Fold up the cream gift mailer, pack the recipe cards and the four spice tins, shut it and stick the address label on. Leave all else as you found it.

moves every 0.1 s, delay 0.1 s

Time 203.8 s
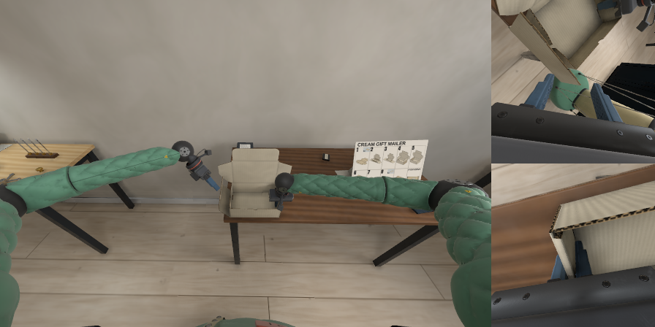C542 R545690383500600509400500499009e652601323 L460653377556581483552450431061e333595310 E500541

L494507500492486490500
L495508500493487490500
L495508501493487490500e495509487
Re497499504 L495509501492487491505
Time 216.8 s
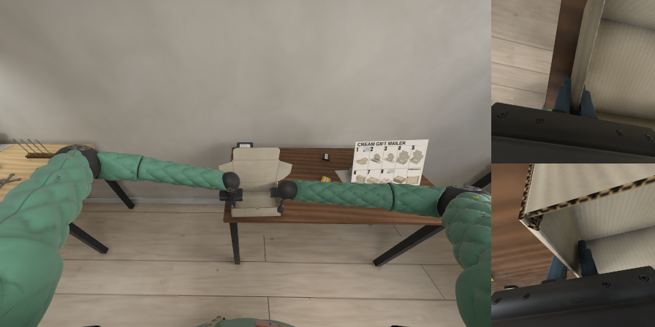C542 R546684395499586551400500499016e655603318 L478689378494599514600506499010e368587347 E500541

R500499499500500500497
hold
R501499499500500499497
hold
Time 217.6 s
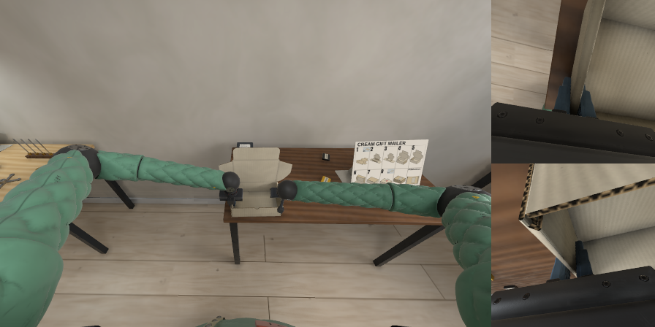C542 R546684395499586551400500498010e655602318 L478689378494599514600506499010e368587347 E500541

hold
hold
hold
hold
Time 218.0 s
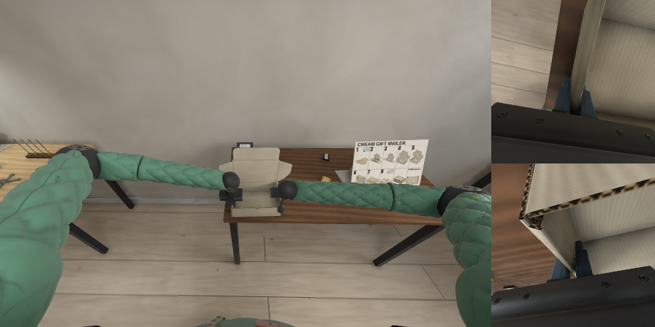C542 R546684395499586551400500498010e655602318 L478689378494599514600506499010e368587347 E500541

hold
hold
R500504499
R500509499
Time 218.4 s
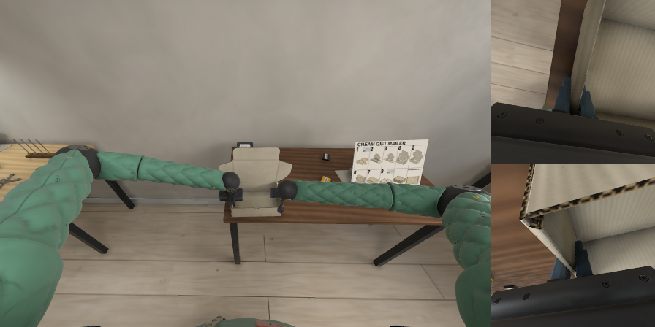C542 R546684395499586551400500498009e655603318 L478689378494599514600506499010e368587347 E500541

R500511499
R500513498500501499500
R500514498
R500514499
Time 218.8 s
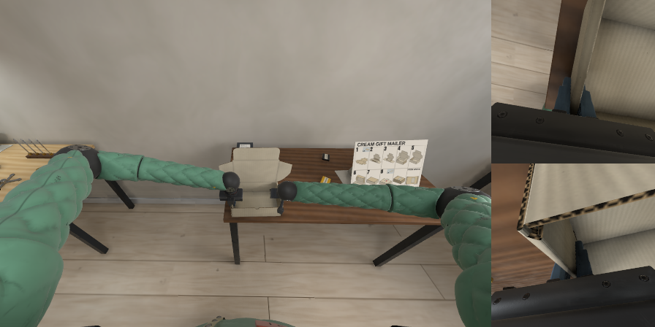C542 R546686396499586550400499498010e654604318 L478690379494599514600506499010e369587347 E500541

R501514499
R501514500
hold
hold
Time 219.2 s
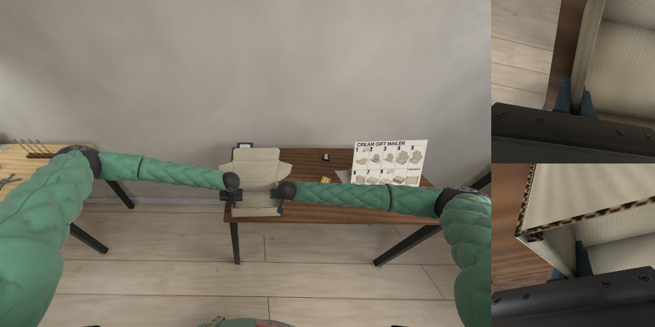C541 R546687396499588548400500498010e654604319 L479690379494599514600506499010e369587348 E500541

hold
R501512501504501499496
hold
hold
hold
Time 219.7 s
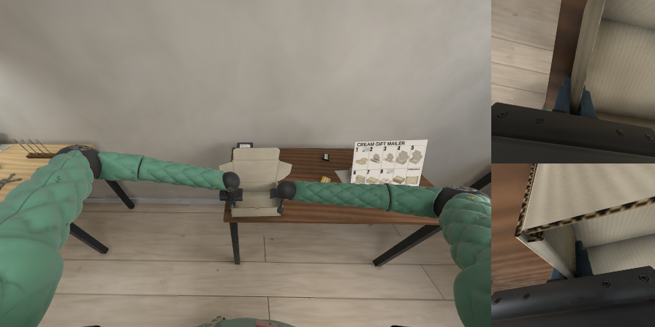C541 R546687396499588548400500498010e654604319 L479690379494599514600506499010e369587348 E500541

hold
hold
L499499499500500501511
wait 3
L500498501502501500500e503497503
